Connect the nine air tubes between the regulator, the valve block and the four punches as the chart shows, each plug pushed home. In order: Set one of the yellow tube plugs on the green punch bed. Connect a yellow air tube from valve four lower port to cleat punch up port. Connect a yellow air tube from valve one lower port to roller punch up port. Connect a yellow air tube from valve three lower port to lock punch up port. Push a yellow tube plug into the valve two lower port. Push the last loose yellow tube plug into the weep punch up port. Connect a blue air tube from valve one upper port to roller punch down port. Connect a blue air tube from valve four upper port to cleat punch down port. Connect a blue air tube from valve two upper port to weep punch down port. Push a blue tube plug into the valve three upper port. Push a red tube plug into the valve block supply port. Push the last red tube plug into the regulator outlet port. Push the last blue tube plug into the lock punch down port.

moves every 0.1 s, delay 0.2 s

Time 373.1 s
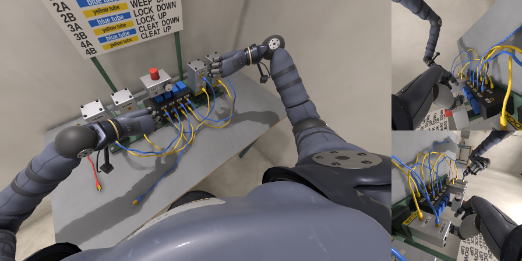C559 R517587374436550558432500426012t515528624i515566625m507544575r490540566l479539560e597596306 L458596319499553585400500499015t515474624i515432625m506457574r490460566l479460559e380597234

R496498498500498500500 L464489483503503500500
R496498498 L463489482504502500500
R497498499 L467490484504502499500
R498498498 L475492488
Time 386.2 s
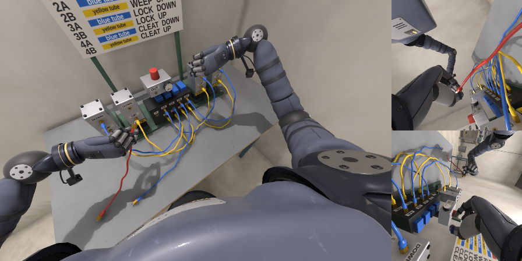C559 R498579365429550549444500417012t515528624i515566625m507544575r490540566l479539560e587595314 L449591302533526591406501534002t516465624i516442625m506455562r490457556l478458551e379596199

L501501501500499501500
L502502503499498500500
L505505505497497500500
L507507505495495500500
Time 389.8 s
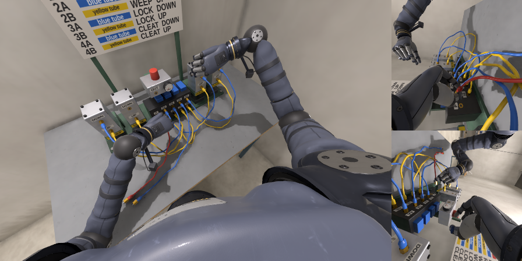C559 R498579365429550549444500417012t515528624i515566625m507544575r490540566l479539560e586595314 L465622330480573566415520452001t515464624i516441625m507455562r490457556l478458551e424630226

L493509514499496497500e498499505
L492510514499497497500e493498506
L492508512500497498500
L493506509
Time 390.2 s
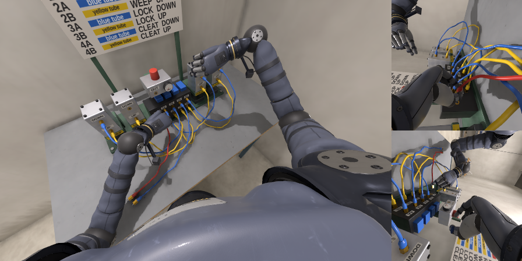C559 R498579365429550549444500417012t515528624i515566625m507544575r490540566l479539560e586595314 L463626334478575563419522445001t515464624i516441625m507455562r490457556l478458551e426631228

L497503504500499499500
hold
Lt502492498
hold
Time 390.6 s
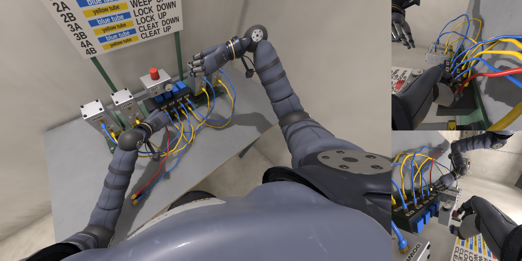C559 R498579365429550549444500417012t515528624i515566625m507544575r490540566l479539560e586595314 L460628338478576562422524443001t515464624i516441625m507455562r490457556l478458551e425630229

hold
L499499500t502490497i501509497
hold
L498499501499500500500
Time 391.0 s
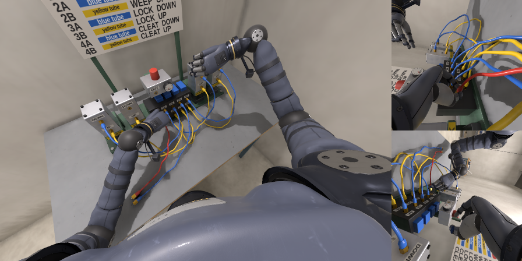C559 R498579365429550549444500417012t515528624i515566625m507544575r490540566l479539560e587595314 L460628338478576562422524443001t515464624i516441625m507455562r490457556l478458551e425630229

L497499502499500499500
L496498502499500499500
L496498502498500499500
L497499502498499499500
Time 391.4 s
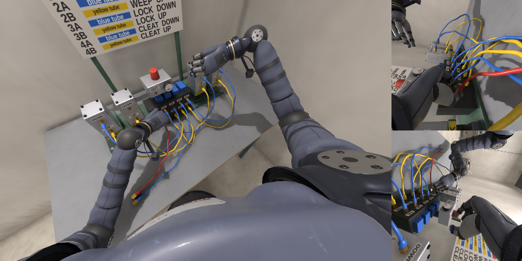C559 R498579365429550549444500417012t515528624i515566625m507544575r490540566l479539560e586595314 L460628339479576561422524443001t515464624i516441625m507455562r490457556l478458551e425630230

L497499502498499499500
L497499502499500499500
L497499502499500499500
L497499501499500499500
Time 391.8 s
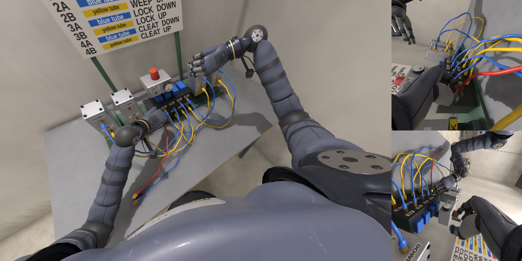C559 R498579365429550549444500417012t515528624i515566625m507544575r490540566l479539560e586595314 L458627340480578559422524441001t515464624i516441625m507455562r490457556l478458551e424629232

L498499501499500499500
hold
hold
L500502500
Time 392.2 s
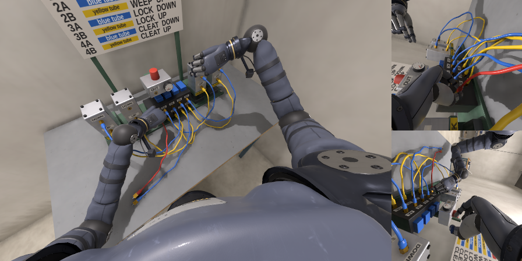C559 R498579365429550549444500417012t515528624i515566625m507544575r490540566l479539560e587595314 L457627340481579558423524441001t515464624i516441625m507455562r490457556l478458551e423629233

L500503501t502488496i502511496
L499502503
L497500504
L497500504t501488496
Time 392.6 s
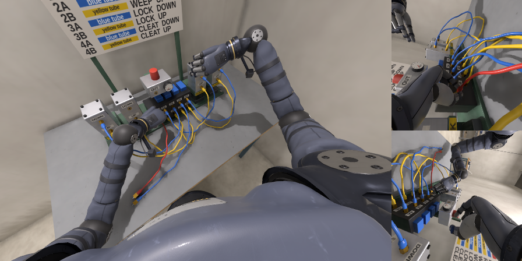C559 R498579365429550549444500417012t515528624i515566625m507544575r490540566l479539560e586595314 L457628341481580557423524441001t515464624i516441625m507455562r490457556l478458551e423629233

L498500503
L497500502t502487496i502512496
L496500502t502484495i502515495
L496500503t502481493i503517493
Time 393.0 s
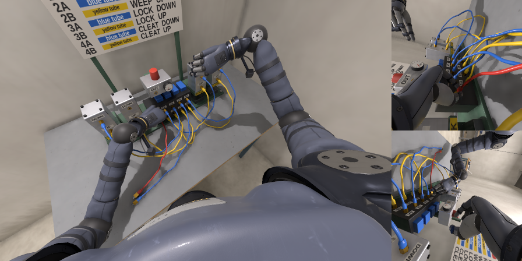C559 R498579365429550549444500417012t515528624i515566625m507544575r490540566l479539560e586595314 L456628342481580558423524441001t515464624i516441625m507455562r490457556l478458551e422628234

L496500503t502479491i503520491
L495500503t502477490i503522490
L494500504t503475489i504524489
Lt503475489i503525488
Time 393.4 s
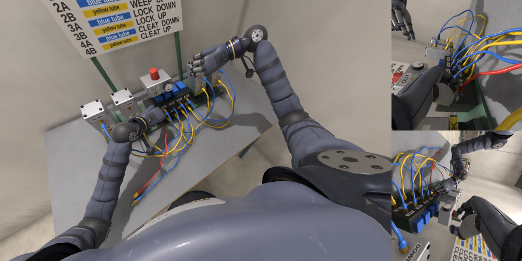C559 R498579365429550549444500417012t515528624i515566625m507544575r490540566l479539560e586595314 L456628342481580557423524441000t516463624i517442625m507455562r490457556l478458551e422628235

hold
L496500503i504525489
hold
hold
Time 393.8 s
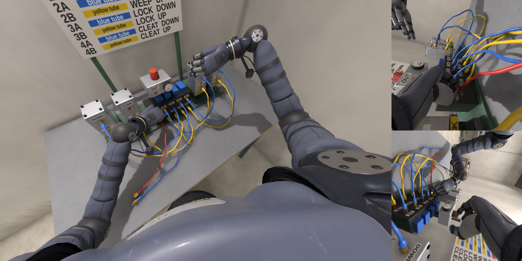C559 R498579365428550549444500417012t515528624i515566625m507544575r490540566l479539560e586595314 L455628343481580557422524442000t516463624i517442625m506455562r490457556l478458551e421628235

Lt503477490i504523490
hold
L495500504t503478491i504521491
L494500505t503479491
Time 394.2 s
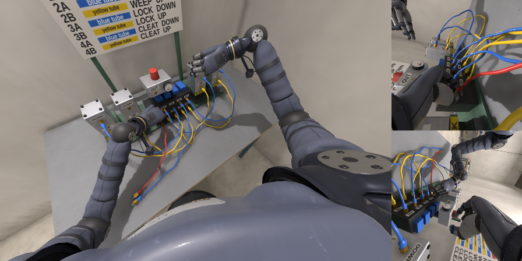C559 R498579365428550549444500417012t515528624i515566625m507544575r490540566l479539560e586595314 L455628342481580557422524442000t515463624i516442625m506455562r490457556l478458551e421628235

L493500506t503479492
L492501507t502480492i503520492
L492501507
hold
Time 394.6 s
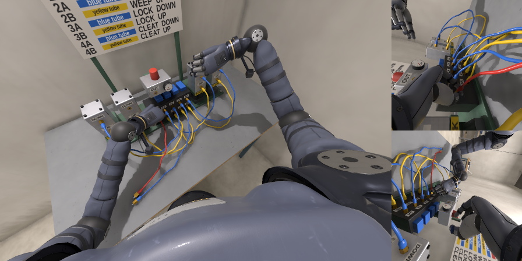C558 R498579365428550549444500417012t515528624i515566625m507544575r490540566l479539560e586595314 L455628343482580557422524442000t517463624i517442625m506455562r490457556l478458551e421628236

L493502505
hold
hold
L493502505
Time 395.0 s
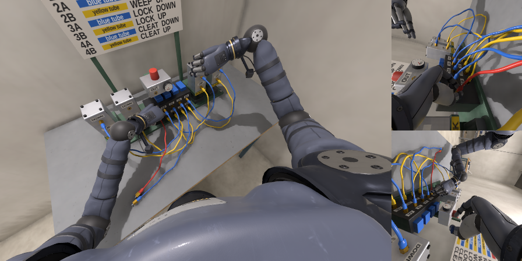C559 R498579365428550549444500417012t515528624i515566625m507544575r490540566l479539560e586595314 L454628344482580558422524442000t516463624i516442625m506455562r490457556l478458551e420628236

L492502505
L491502506
hold
L491502506
Lt500479492i503521491
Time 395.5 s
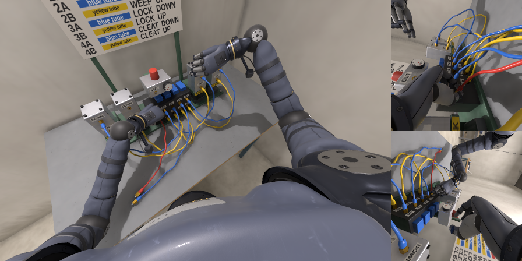C558 R498579365428550549444500417012t515528624i515566625m507544575r490540566l479539560e586595314 L454628344482580558422524442000t517463624i516442625m506455562r490457556l478458551e420627237

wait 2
L493502505
L495502503
L497502502
L499502501
L501502499
L502502498t502480492i503519492
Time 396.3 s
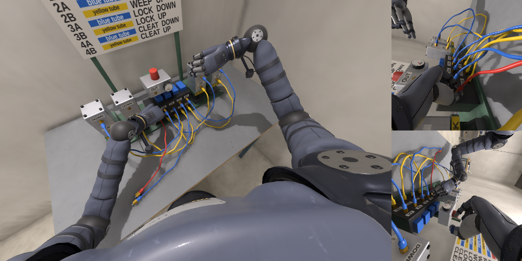C559 R498579365428550549444500417012t515528624i515566625m507544575r490540566l479539560e586595314 L455628344481580558422524442000t516463624i516442625m506455562r490457556l478458551e421628236

R500500500 L503501497t502483494i502516494
L504501496t502486495i502514495
L505500496t503484494i503516494
L506500495t504482493i503518493
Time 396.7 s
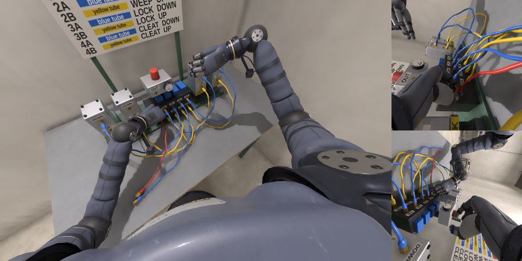C559 R498579365429550549444500417012t515528624i515566625m507544575r490540566l479539560e587595314 L455628343481579558423524441000t515463624i516442625m506455562r490457556l478458551e422628235

hold
Lt505481493i503519493
Lt506481493
hold
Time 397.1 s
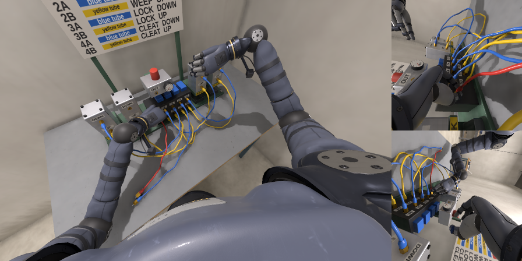C559 R499579365429550549444500417012t515528624i515566625m507544575r490540566l479539560e587595313 L456628342480579558423524441000t513463624i516441625m506455562r490457556l478458551e423628234

L504499497t506483494i503516494
L502498499t507485495i503514495
L499498501t506486495i502513495
L497498502i502512495
L496499504t504487496i501512496
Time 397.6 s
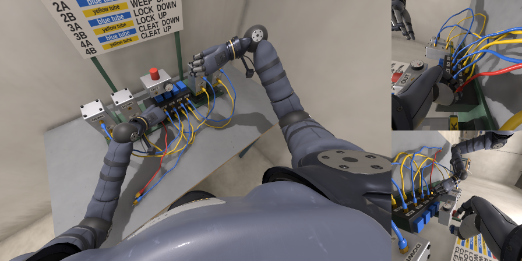C559 R499579365429550549444500417012t515528624i515566625m507544575r490540566l479539560e587595313 L456628342480579558423524441000t514463624i516442625m506455562r490457556l478458551e422628234

L494500505
L493500506t503482493i502516494
hold
Lt501484494i503515494
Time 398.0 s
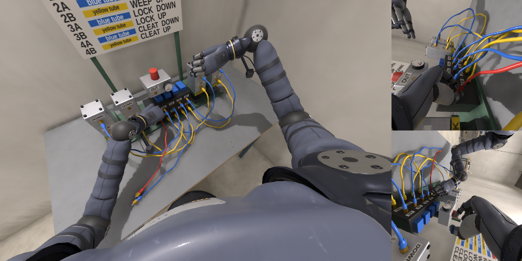C559 R498579365428550549444500417012t515528624i515566625m507544575r490540566l479539560e586595314 L455628344481580558423524441000t517463624i516441625m506455562r490457556l478458551e421627236

hold
hold
Lt500483493i502517493
L495501504t500481492i502519492
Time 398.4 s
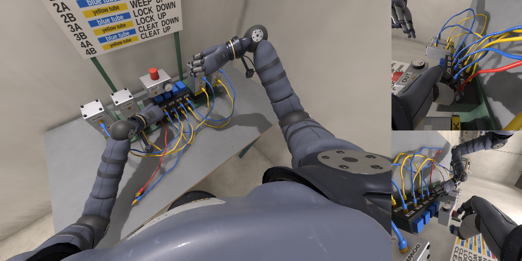C558 R498579365428550549444500417012t515528624i515566625m507544575r490540566l479539560e586595314 L454627344482580557422524442000t519463624i517441625m506455562r490457556l478458551e420627237

L498501502t500480492i502520492
L500500500t501479491i504521491
L502500499t501478491
L503500499
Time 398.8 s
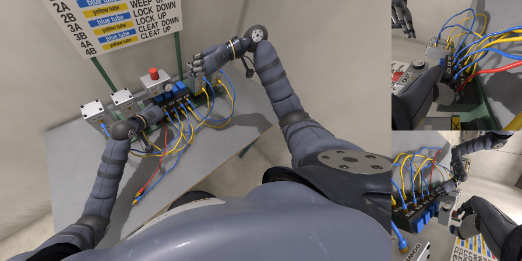C558 R498579365428550549444500417012t515528624i515566625m507544575r490540566l479539560e586595314 L455627344481580558422524442000t518463624i516442625m506455562r490457556l478458551e420627237

L503500499t501484494i503516494
L503500499t501488496i502511496
Lt501486495i502513495
R501500500 Lt501483494i502515495
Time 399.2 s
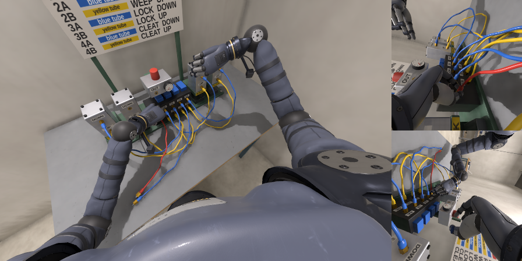C559 R498579365429550549444500417012t515528624i515566625m507544575r490540566l479539560e587595314 L456627343480579558423524441000t517463624i516442625m506455562r490457556l478458551e422628236

Lt501490497i502509497
Lt500498500i500501500
Lt500501500i500499500
Lt501502500i500497500
R499500500 Lt501503499i500496499
Lt501505499i500495500m500500502r500501501l500501501
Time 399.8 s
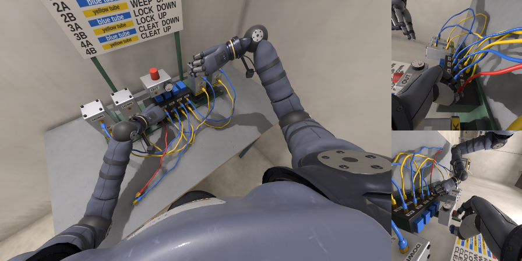C559 R499579365429550549444500417012t515528624i515566625m507544575r490540566l479539560e587595314 L456627343481579558423524441003t516466625i516441625m506455562r490457556l478458551e422628236

Lt499505499i499496500r500501502
Lm500501507r500502506l501502505
Lt498501500m500503506r500501504l501501503
Lm500501507l501501506
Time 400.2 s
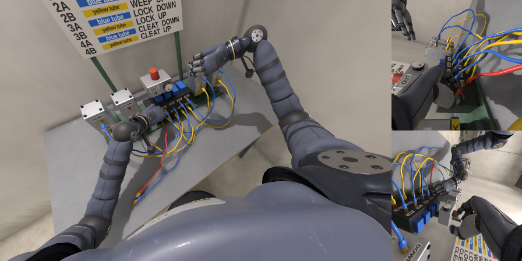C559 R498579365429550549444500417012t515528624i515566625m507544575r490540566l479539560e586595314 L456627343481579558423524441011t516472624i516436625m507455564r490459557l478459552e422628236

Lm500499504r500499504l500501504
Lm500499504l500501504
hold
L499499499r500500502
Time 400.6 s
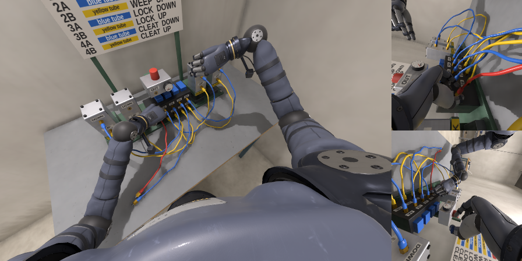C559 R498579365429550549444500417012t515528624i515566625m507544575r490540566l479539560e586595314 L456627343481579558423524441011t515472624i515435625m507456572r490459563l479461558e422628236

L500497497
L501494495r500501501e503501499
L502491493r500501501e504501499
L504489491
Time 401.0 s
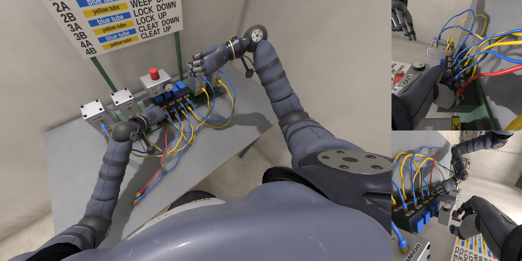C559 R498579365429550549444500417012t515528624i515566625m507544575r490540566l479539560e586595314 L456626342481579558423524441011t515472624i515435625m507457574r490459565l479461559e422628235

L507489489
L509491487
L510492488
L509493490
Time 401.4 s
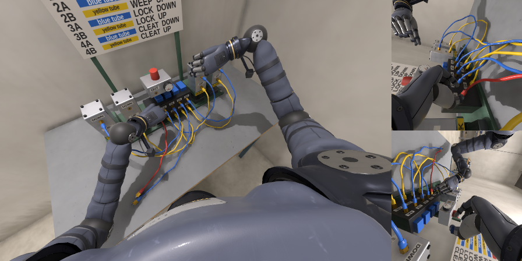C559 R498579365429550549444500417012t515528624i515566625m507544575r490540566l479539560e586595314 L458622338481579558423524441011t515472624i515435625m507457574r490460566l479461559e423628235

L507495492e499500499
L504497495e495499500
L501498498
hold
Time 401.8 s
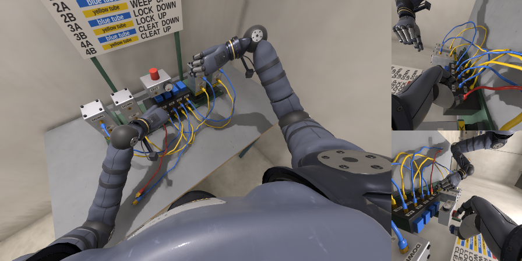C559 R498579365429550549444500417012t515528624i515566625m507544575r490540566l479539560e586595314 L462619334481579558423524441011t515472624i515435625m507457574r490460566l479461559e424629234

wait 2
L500498500
Re503496497 L500494500e500494500
R500501500e503493495 L500490500e500489499
Re502492494 L500488499e500486499
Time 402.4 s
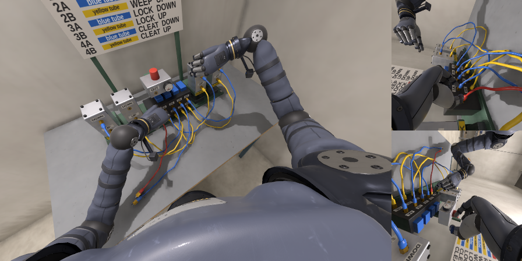C559 R498579365429550549444500417012t515528624i515566625m507544575r490540566l479539560e586595314 L462619334481579558423524441011t515472624i515435625m507457574r490460566l479461559e424629234

Re502492493 L500486499e500485499
Re502490493 L500483500e500482500
Re501489492 L500481500e500480500
Re501488492 L500480500e500480499
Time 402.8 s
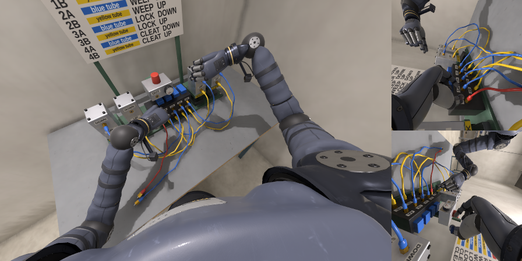C559 R498585365428550549444500417012t515528624i515566625m507544575r490540566l479539560e587597312 L462619334481579558423524441011t515472624i515435625m507457574r490460566l479461559e424629234

Re501488492 L500480500e500480499
Re501488492 L500481500e500480500
Re501488493 L500481500e500481500
R500500500e501489494 L500483500e500483500
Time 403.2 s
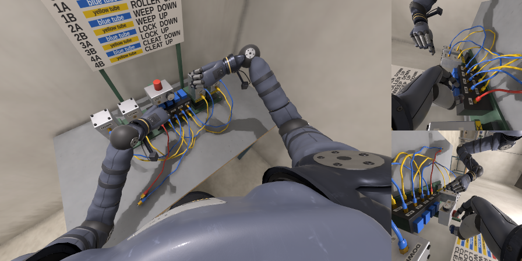C559 R498594365428550549444500417012t515528624i515566625m507544575r490540566l479539560e588601308 L462619334481579558423524441011t515472624i515435625m507457574r490460566l479461559e424629234

R500499499e500490495 L500485500e500485500
Re500492496 L500488499e500487499
Re500494497 L500490499e500490500
R500499500 L500494500e500494500
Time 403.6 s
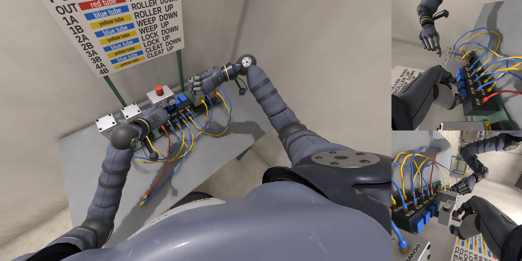C559 R498602365428550549444500417012t515528624i515566625m507544575r490540566l479539560e588604305 L462619334481579558423524441011t515472624i515435625m507457574r490460566l479461559e424629234

hold
L500499500
R500500500
hold
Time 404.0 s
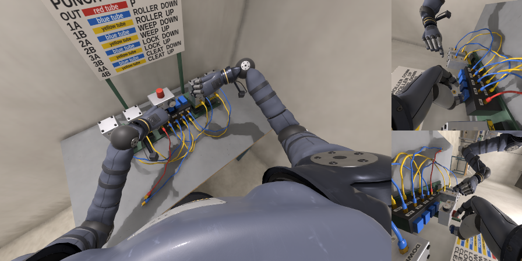C559 R498604365429550549444500417012t515528624i515566625m507544575r490540566l479539560e588605305 L462620334481579558423524441011t515472624i515435625m507457574r490460566l479461559e424629234

hold
Le489496503
Le469488507
Le457480511
Le456476513
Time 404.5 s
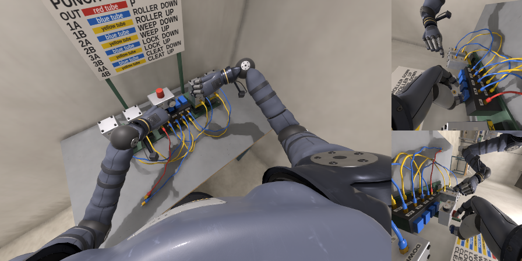C559 R498604365428550549444500417012t515528624i515566625m507544575r490540566l479539560e588605305 L462619334481579557423524441011t515472624i515435625m507457574r490460566l479461559e422628234

Le459473514
Le463471515
Le466470515
Le470469516
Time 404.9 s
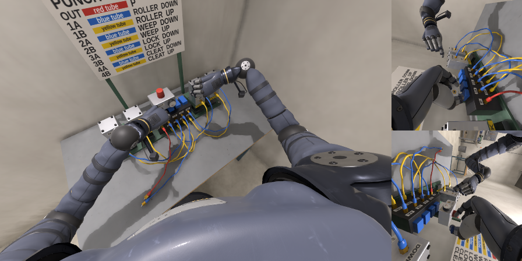C559 R498604365429550549444500417012t515528624i515566625m507544575r490540566l479539560e588605304 L462619334480579558423524441011t515472624i515435625m507457574r490460566l479461559e404618239

Le473468516
Le477467516
Le480466515
Le483466516
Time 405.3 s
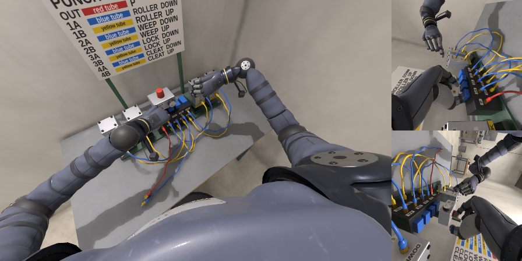C559 R498604365429550549444500417012t515528624i515566625m507544575r490540566l479539560e588605305 L462619334480579558423524441011t515472624i515435625m507457574r490460566l479461559e390605246

Le485466516
Le488466516
Le491466516
Le493466515
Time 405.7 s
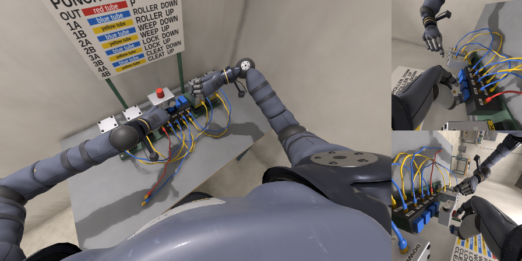C559 R498604365429550549444500417012t515528624i515566625m507544575r490540566l479539560e588605305 L462619334480579558423524441011t515472624i515435625m507457574r490460566l479461559e382590253

Le495466515
Le498465516
Le500465516
Le502465516
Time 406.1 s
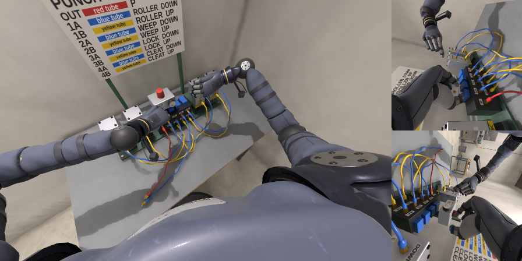C559 R498605365429550549444500417012t515528624i515566625m507544575r490540566l479539560e588605305 L462619334481579558423524441011t515472624i515435625m507457574r490460566l479461559e379576260

Le505465516
Le507467515
L500500497500498501500e507478512
L500501492500497503500
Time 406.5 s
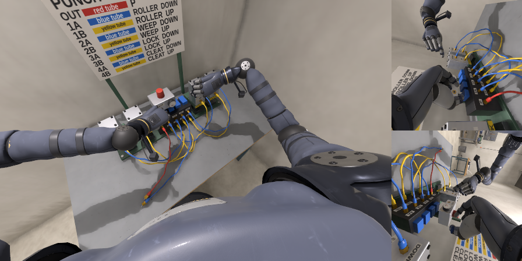C559 R498605365429550549444500417012t515528624i515566625m507544575r490540566l479539560e588605304 L462619334481579558423524441011t515472624i515435625m507457574r490460566l479461559e380561266

L500500487500495506500
L500500482499493508500
L500501478500491509500
L499503476500490510500
